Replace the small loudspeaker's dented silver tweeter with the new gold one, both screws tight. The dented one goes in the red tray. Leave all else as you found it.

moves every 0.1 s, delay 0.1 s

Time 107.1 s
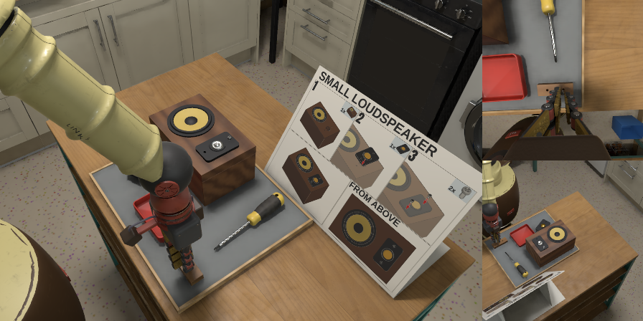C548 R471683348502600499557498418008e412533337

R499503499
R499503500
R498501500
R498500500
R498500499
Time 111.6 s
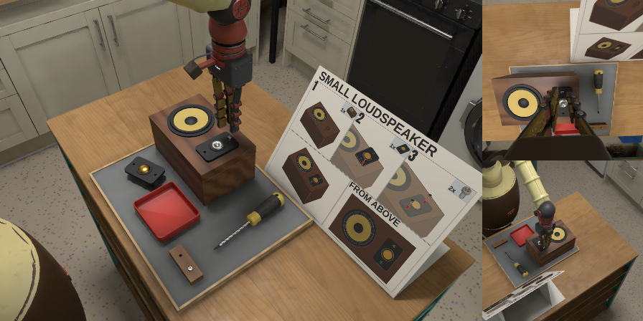C548 R493652418502600498557498418018e420538364

R500506499
R500503500
R499502500
R499500500
hold
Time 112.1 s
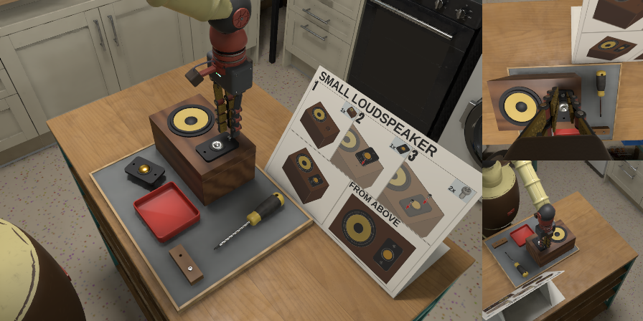C548 R493656418502600499557498418018e422539365

hold
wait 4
R500501499
R501503499500501500500
R501505499
R500506500
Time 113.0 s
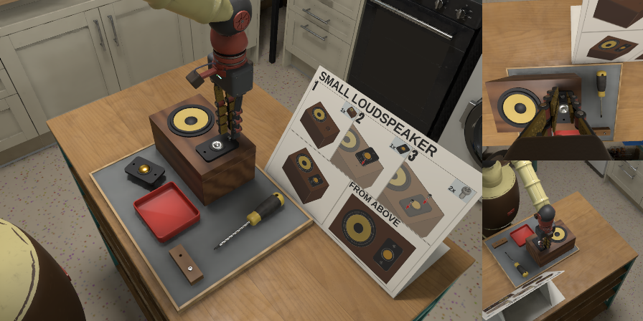C548 R494658418502600499557498418018e422539365

R499506500
R499504500
R499501499
hold
R499498499500500500482
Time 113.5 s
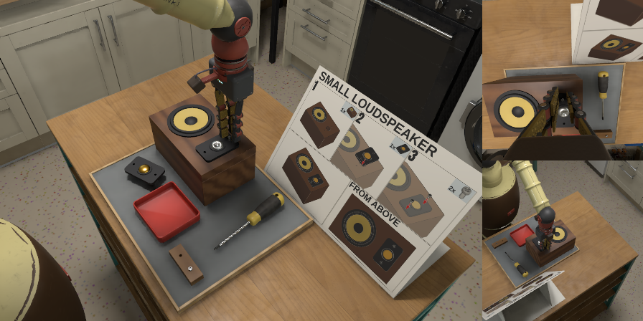C548 R494660418502600499557498418018e423541366

hold
hold
hold
hold
hold
hold
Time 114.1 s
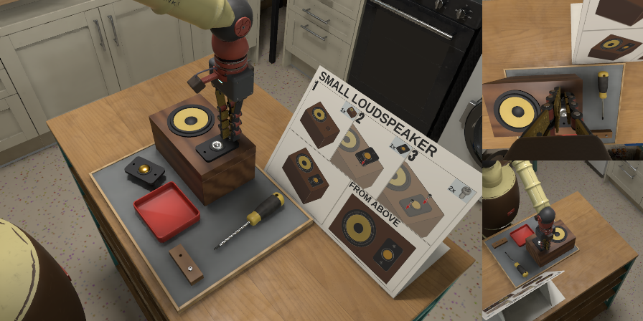C548 R494660418502600499557498418008e423541366

hold
hold
R499497500
R499496500
R499496500
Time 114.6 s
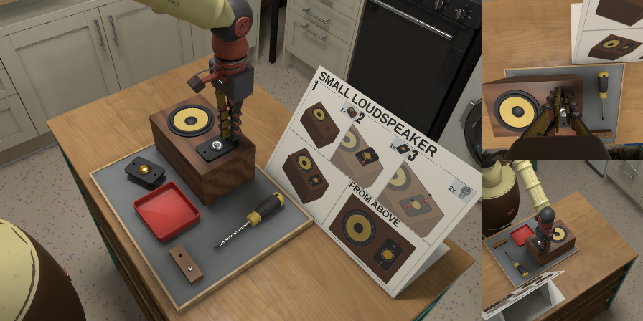C548 R494660418502600499557498418008e423541366

hold
R499498499
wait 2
R499496499
R499494499
R500490499
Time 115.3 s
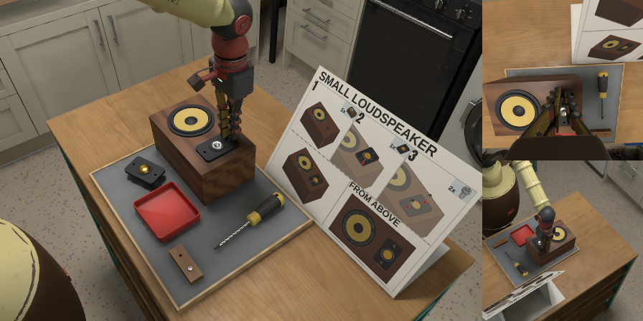C548 R494659418502600499557498418008e423540366

R499487499
R498481497
R495479491
R487484471
R479492451
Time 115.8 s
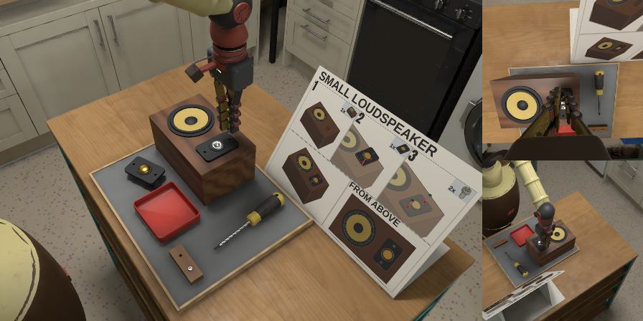C548 R494652417502600499557498418008e420537364

R474497439
R473498439500500500500
R473503442
R474510445
R478524450
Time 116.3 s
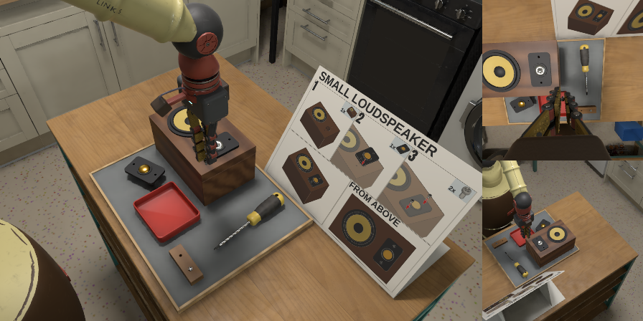C548 R481651389503600501557499418008e406528348

R481538454
R482547455
R483546457
R486536465
R489525475
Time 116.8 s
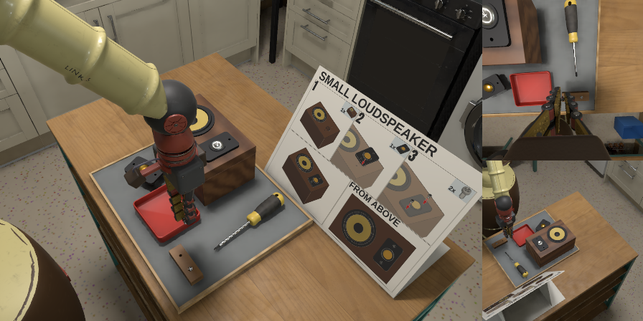C548 R471670365502600500557499418008e405529341

R493518487
R497515495
R499511499
R500507500
hold
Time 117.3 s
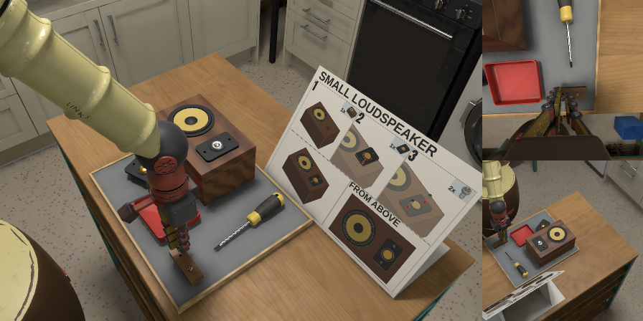C548 R469681358502600499557498418008e410533341

R499500499
hold
hold
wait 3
R499498501
hold
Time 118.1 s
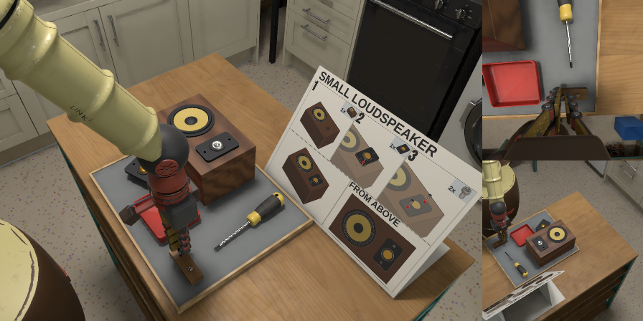C548 R469682358502600499557498418007e411533341

hold
hold
R499500499
R498502499
R498503499
R499503499
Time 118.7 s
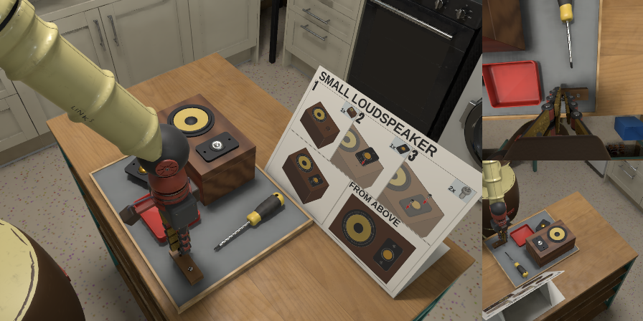C548 R469683358502600499557498418008e411533341

R499502500
R499501500
R499501500
R499501499
R499501499
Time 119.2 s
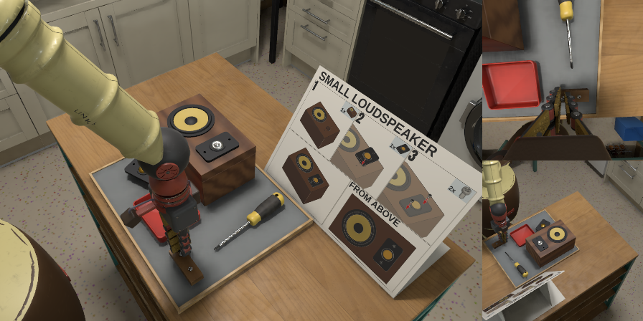C548 R469685358502600499557498418008e412534341

R499501499
hold
R498500500
R498500500
R498502500
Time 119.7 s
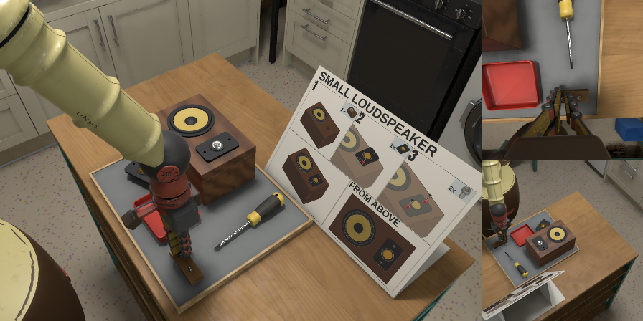C548 R469686358502600499557498418008e413535341

R499502500
R499502500
hold
R499500499
hold
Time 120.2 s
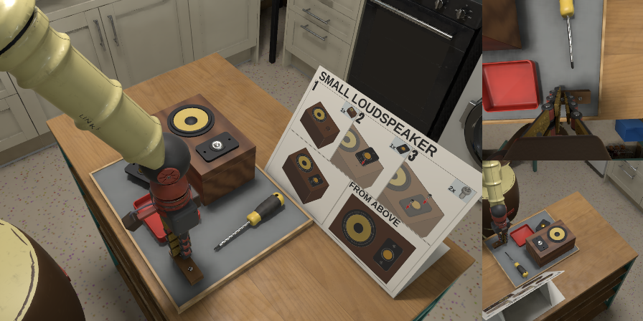C548 R469687358502600499557498418007e414536342

hold
hold
R499498500500500500515
R499498500500500500510
hold
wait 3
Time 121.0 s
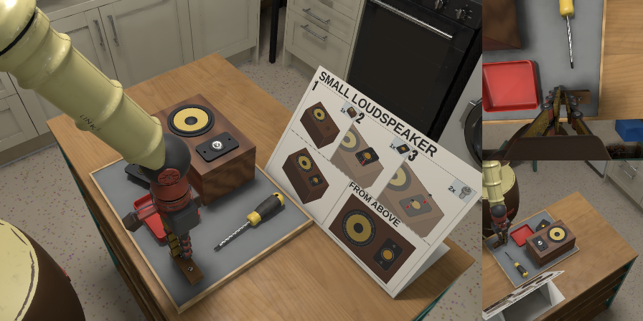C548 R469687358502600499557498418013e414536342

hold
hold
hold
hold
hold
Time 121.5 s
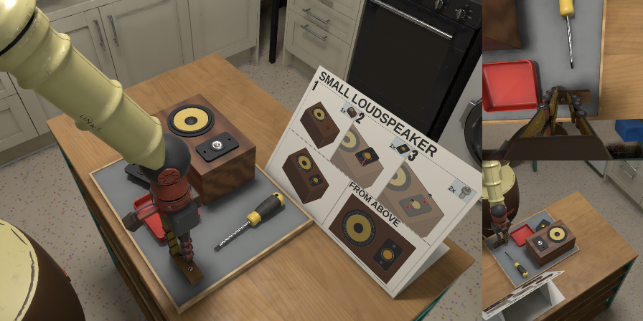C548 R469687358502600499557498418018e414536342

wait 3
R498492500
R499485501
R500476504
R501470508500500500540
R505461518500500500540
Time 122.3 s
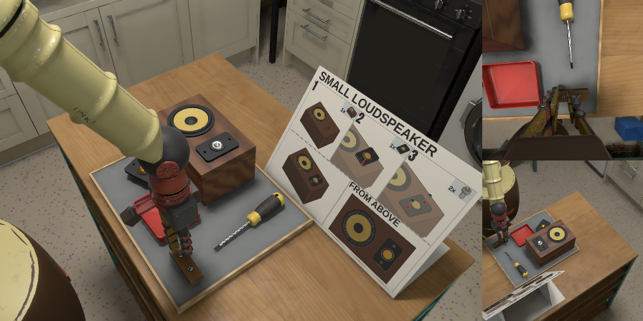C548 R469682358502600499557498418018e411533341

R508456528500500500540
R510453533500500500540
R509454535500500500540
R511461539500500501540
R513472543501500501534
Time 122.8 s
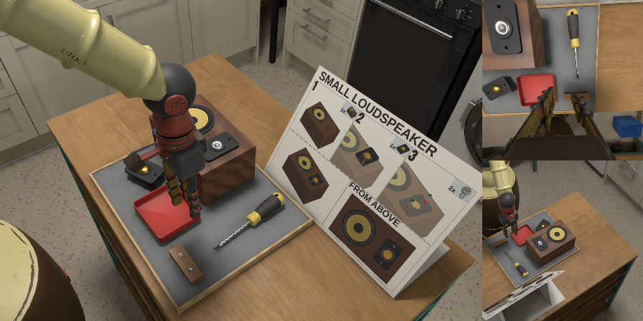C548 R473661372503600499557497418041e402527342

R515484549
R516493552
R516497555
R514498554
R511497545
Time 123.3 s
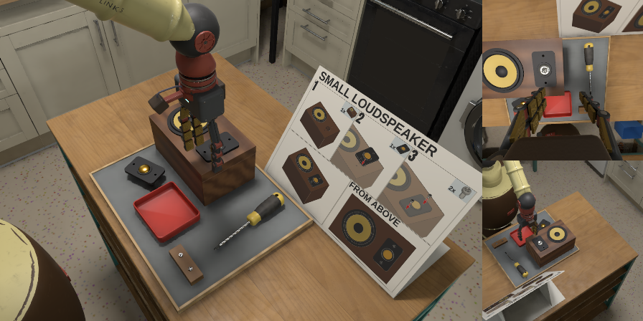C548 R481653397502600499557498418074e409530353

R508498531
R504503515
R501509504
R500510500
R500507499
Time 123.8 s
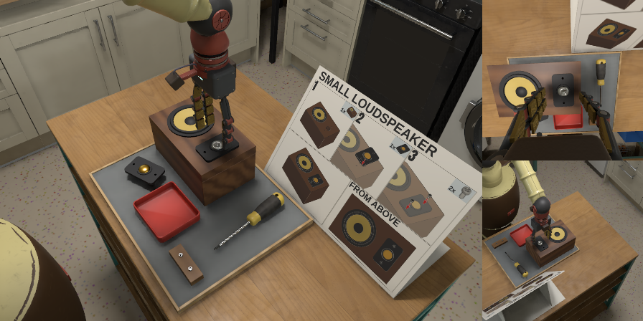C548 R485655412502600499557498418075e415534360

hold
R499501499
hold
hold
hold
R500503499
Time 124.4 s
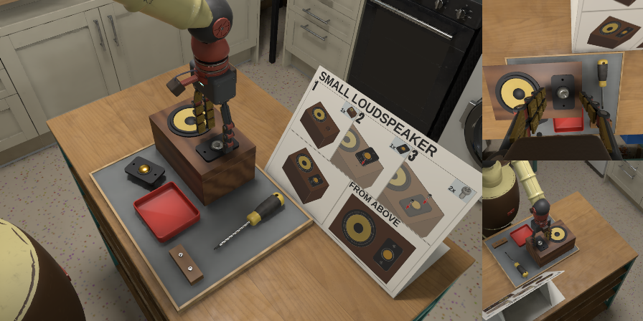C548 R485657412502600500557499418075e416535361

R501507500
R500509499
R500508499
R499506498
R499504498
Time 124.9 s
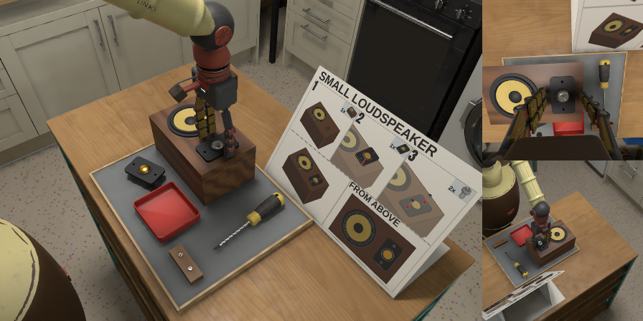C548 R486661412502600500557499418075e418536362

hold
hold
R500498500500499500473
hold
hold
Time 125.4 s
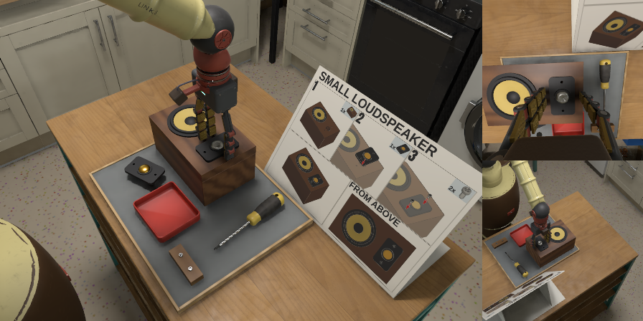C548 R486662412502600500557499418075e418537362

hold
hold
hold
R499499499
hold
